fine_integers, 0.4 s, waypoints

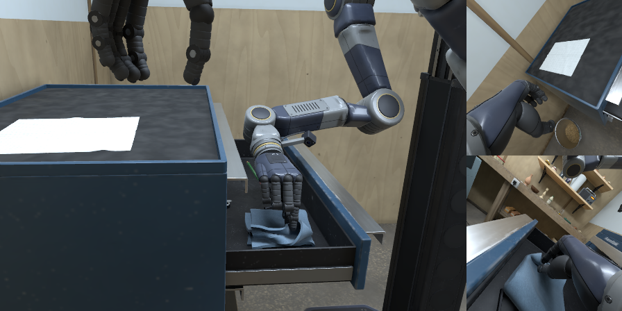R 299 191 37, -4 44 -90, -9 89 44, 0, tips 14 40 126, 16 55 126, 6 44 70, -10 40 62, -21 39 56. L 500 420 333, -1 0 -100, -88 48 1, 45, tips 15 -17 124, 21 -76 126, 4 -76 125, -12 -77 122, -28 -79 109. Camera 471 818 373, -10 -95 -31, -100 9 2
29905,19111,3677,1481,-30349,-7098,0,1448,4024,12576,1594,5508,12648,633,4355,7007,-970,4004,6204,-2080,3931,5628,50042,42028,33321,15985,-26995,-58,4462,1495,-1677,12419,2061,-7635,12578,415,-7644,12528,-1246,-7696,12198,-2777,-7914,10918

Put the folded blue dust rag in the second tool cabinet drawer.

29807,19134,3812,1485,-30389,-6955,12,1652,5779,11994,1898,3710,11955,634,4356,6611,-963,3996,5810,-2058,3933,5329,50043,42021,33325,15984,-26992,-61,4488,1480,-1718,12439,2065,-7578,12529,414,-7576,12482,-1250,-7698,12194,-2775,-7918,10916
